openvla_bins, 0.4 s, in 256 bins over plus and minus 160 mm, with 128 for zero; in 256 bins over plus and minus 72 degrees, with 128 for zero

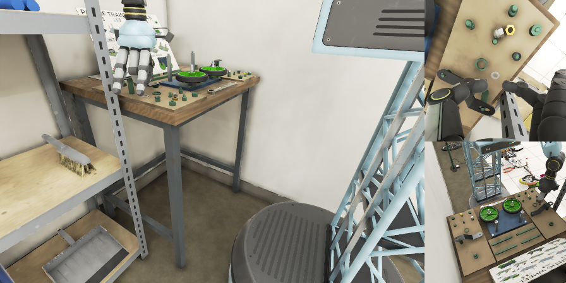R -217 -184 650, -3 87 48, -3 48 -87, 27, tips 0 -26 157, 30 122 159, 0 24 160, -30 124 157. Base. Camera 1012, 3 -87 -49

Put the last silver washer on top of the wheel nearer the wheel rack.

126 142 134 128 127 128 44 128 128 128 128 128 128 128 128 128 128 128 128 128 128 128
